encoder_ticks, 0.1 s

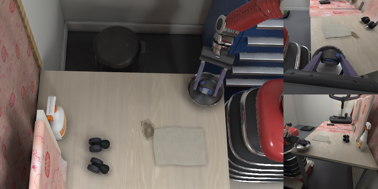R joints 40 27 132 53 56 -155, 389 -77 55, 23 67 -70, 95 -33 0, 72. Camera 723 661 1800, -4 -38 -93, -100 -1 5
2507,2352,3545,2650,2685,280,72

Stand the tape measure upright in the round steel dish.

2510,2377,3544,2661,2669,255,62
